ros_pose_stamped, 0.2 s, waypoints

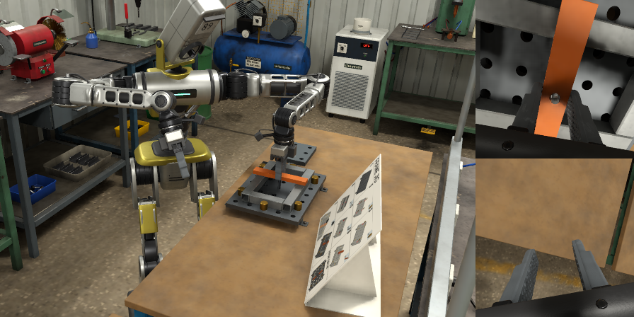R 522 -60 234, 43 20 -88, 90 -14 41, 42. L 330 310 92, 0 0 -100, -77 63 0, 30. Base. Camera 1787 -296 915, -86 26 -44, 27 96 4
right_pose: {position: {x: 0.5222, y: -0.0595, z: 0.2342}, orientation: {x: 0.718, y: 0.651, z: 0.235, w: 0.075}}
right_gripper: {position: 0.0418}
left_pose: {position: {x: 0.3298, y: 0.3096, z: 0.0924}, orientation: {x: -0.429, y: 0.903, z: 0.000, w: 0.001}}
left_gripper: {position: 0.0299}
base: {forward: 0.0000, left: 0.0000, turn_left: 0.000}

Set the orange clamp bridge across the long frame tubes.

right_pose: {position: {x: 0.5220, y: -0.0598, z: 0.2344}, orientation: {x: 0.718, y: 0.651, z: 0.235, w: 0.075}}
left_pose: {position: {x: 0.3298, y: 0.3096, z: 0.0834}, orientation: {x: -0.429, y: 0.904, z: 0.000, w: 0.001}}
left_gripper: {position: 0.0148}
